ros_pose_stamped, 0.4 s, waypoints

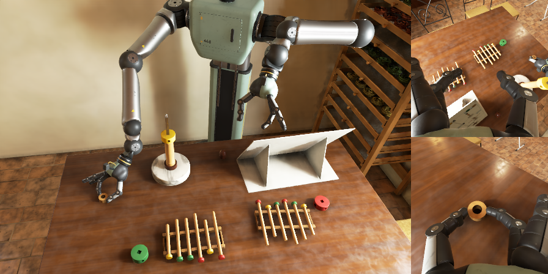R 823 -236 17, 79 -21 -58, -21 -97 7, 31, tips 0 -30 143, 23 100 131, 0 19 143, -23 99 132. L 593 280 402, 74 -7 -67, -9 -100 0, 66, tips 0 43 145, 23 -103 129, 0 -41 147, -23 -102 129. Base. Camera 1368 397 1036, -69 -25 -68, -36 93 2
right_pose: {position: {x: 0.8227, y: -0.2358, z: 0.0170}, orientation: {x: 0.884, y: -0.078, z: 0.453, w: 0.081}}
right_gripper: {position: 0.0308}
right_thumb: {thumb_x: 0.0000, thumb_y: -0.0295, thumb_z: 0.1435}
right_index: {index_x: 0.0230, index_y: 0.1000, index_z: 0.1314}
right_middle: {middle_x: 0.0000, middle_y: 0.0190, middle_z: 0.1430}
right_ring: {ring_x: -0.0230, ring_y: 0.0990, ring_z: 0.1320}
left_pose: {position: {x: 0.5927, y: 0.2797, z: 0.4024}, orientation: {x: 0.914, y: -0.040, z: 0.403, w: 0.019}}
left_gripper: {position: 0.0657}
left_thumb: {thumb_x: 0.0000, thumb_y: 0.0427, thumb_z: 0.1450}
left_index: {index_x: 0.0230, index_y: -0.1025, index_z: 0.1291}
left_middle: {middle_x: 0.0000, middle_y: -0.0407, middle_z: 0.1468}
left_ring: {ring_x: -0.0230, ring_y: -0.1023, ring_z: 0.1294}
base: {forward: 0.0000, left: 0.0000, turn_left: 0.000}

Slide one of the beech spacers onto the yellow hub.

right_pose: {position: {x: 0.8223, y: -0.2376, z: 0.0167}, orientation: {x: 0.884, y: -0.078, z: 0.453, w: 0.081}}
right_gripper: {position: 0.0546}
right_thumb: {thumb_x: 0.0000, thumb_y: -0.0366, thumb_z: 0.1453}
right_index: {index_x: 0.0230, index_y: 0.1030, index_z: 0.1286}
right_middle: {middle_x: 0.0000, middle_y: 0.0352, middle_z: 0.1465}
right_ring: {ring_x: -0.0230, ring_y: 0.1025, ring_z: 0.1290}
left_pose: {position: {x: 0.5928, y: 0.2791, z: 0.4025}, orientation: {x: 0.914, y: -0.043, z: 0.404, w: 0.019}}
left_gripper: {position: 0.0660}
left_thumb: {thumb_x: 0.0000, thumb_y: 0.0432, thumb_z: 0.1450}
left_index: {index_x: 0.0230, index_y: -0.1027, index_z: 0.1287}
left_middle: {middle_x: 0.0000, middle_y: -0.0408, middle_z: 0.1468}
left_ring: {ring_x: -0.0230, ring_y: -0.1022, ring_z: 0.1294}
base: {forward: 0.0000, left: 0.0003, turn_left: 0.000}
